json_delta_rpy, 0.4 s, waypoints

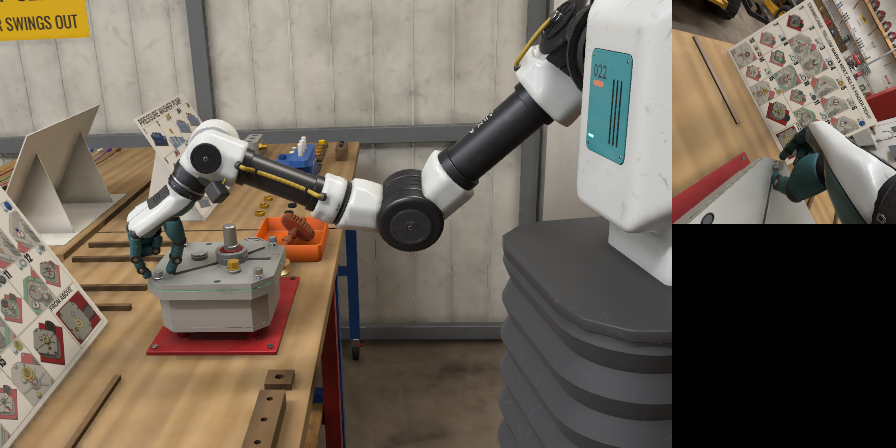R 614 -378 1020, 5 -21 -98, 97 25 0, 11, tips 15 29 124, 16 66 126, 7 43 70, -10 41 64, -22 40 57. Base. Camera 421 696 1442, -8 -94 -32, -99 10 -4

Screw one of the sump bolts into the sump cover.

{"arm": {"position": {"x": -1.7, "y": -0.8, "z": -0.1}, "rotation": {"roll": -10.1, "pitch": -2.6, "yaw": 47.0}, "thumb": {"thumb_x": 0.1, "thumb_y": -0.2, "thumb_z": 0.0}, "index": {"index_x": 0.0, "index_y": -0.4, "index_z": 0.0}, "middle": {"middle_x": 0.0, "middle_y": -0.2, "middle_z": 2.6}, "ring": {"ring_x": 0.0, "ring_y": -1.0, "ring_z": 2.1}, "little": {"little_x": 0.9, "little_y": 0.0, "little_z": 2.2}}, "base": {"forward": 0.0, "left": 0.1, "turn_left": 0.0}}
